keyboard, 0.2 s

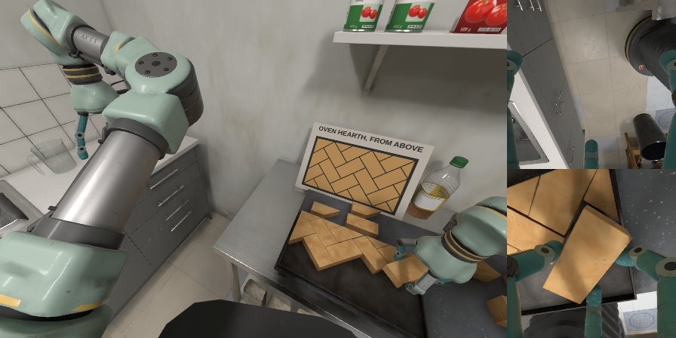R 404 498 192, -2 100 7, 26 7 -96, 55, tips 0 -41 146, 26 19 145, -27 19 145. L -364 248 431, 0 100 0, 99 0 -14, 142, tips 0 82 147, 71 -41 147, -71 -41 147. Base. Camera 628, 0 63 78, 100 0 0

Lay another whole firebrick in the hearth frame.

R> a1 f6 x15
